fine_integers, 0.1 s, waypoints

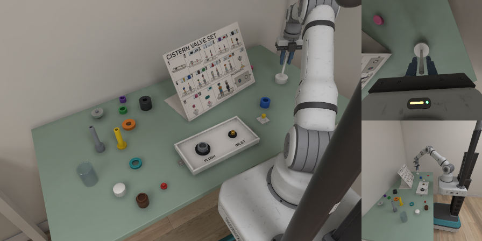R 589 -424 908, 0 0 -100, -46 -89 0, 24. Base. Camera -195 442 1627, 66 -27 -70, -43 -90 -7
58852,-42353,90768,30486,-7462,35,2383,0,0,0

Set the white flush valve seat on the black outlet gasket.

58830,-42369,90898,30451,-7590,61,0,2,-1,2
